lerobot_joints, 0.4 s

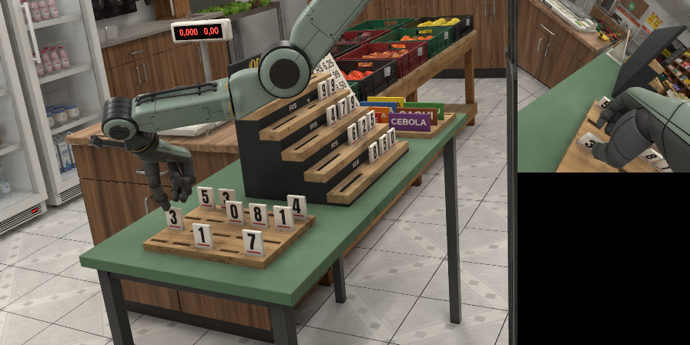R joints -14 38 49 -34 -106 116, 661 23 873, -1 -3 -100, -28 -96 3, 28, tips 19 33 149, 31 80 150, 8 80 149, -13 48 80. Torso joints 739. Base. Camera 19 1319 1391, 30 -90 -32, -95 -27 -13
{"j1.pos": -14.2, "j2.pos": 38.0, "j3.pos": 48.6, "j4.pos": -33.9, "j5.pos": -105.7, "j6.pos": 116.4, "grip.pos": 24, "thumb_x.pos": 19.2, "thumb_y.pos": 32.6, "thumb_z.pos": 148.5, "index_x.pos": 31.1, "index_y.pos": 79.8, "index_z.pos": 150.2, "middle_x.pos": 7.9, "middle_y.pos": 80.0, "middle_z.pos": 149.4, "ring_x.pos": -13.5, "ring_y.pos": 48.0, "ring_z.pos": 79.6, "t1.pos": 739.4, "forward.pos": 0.0, "left.pos": 0.0, "turn_left.pos": 0.0}

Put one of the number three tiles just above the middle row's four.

{"j1.pos": -14.3, "j2.pos": 37.9, "j3.pos": 48.4, "j4.pos": -33.8, "j5.pos": -105.3, "j6.pos": 116.7, "grip.pos": 25, "thumb_x.pos": 19.3, "thumb_y.pos": 32.1, "thumb_z.pos": 148.6, "index_x.pos": 31.1, "index_y.pos": 79.9, "index_z.pos": 150.2, "middle_x.pos": 7.9, "middle_y.pos": 80.0, "middle_z.pos": 149.4, "ring_x.pos": -13.5, "ring_y.pos": 48.5, "ring_z.pos": 79.4, "t1.pos": 739.4, "forward.pos": 0.0, "left.pos": 0.1, "turn_left.pos": 0.0}
